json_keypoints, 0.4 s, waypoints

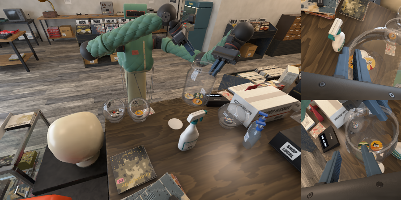R 893 112 471, 30 62 -73, 88 -48 -5, 38. L 1026 159 410, 22 -62 -75, -96 -26 -6, 10. Camera 1498 -295 717, -74 23 -63, 29 96 1
{"right": {"points": [857.4, 38.0, 558.7, 867.7, 125.8, 472.6, 918.3, 98.0, 469.7]}, "left": {"points": [999.9, 233.7, 500.5, 1011.9, 155.2, 409.3, 1040.6, 163.0, 411.2]}}

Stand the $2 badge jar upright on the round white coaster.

{"right": {"points": [854.1, 41.0, 560.3, 854.9, 127.0, 471.3, 910.0, 101.5, 467.9]}, "left": {"points": [994.3, 207.6, 502.8, 996.0, 127.8, 412.6, 1015.9, 129.5, 413.7]}}
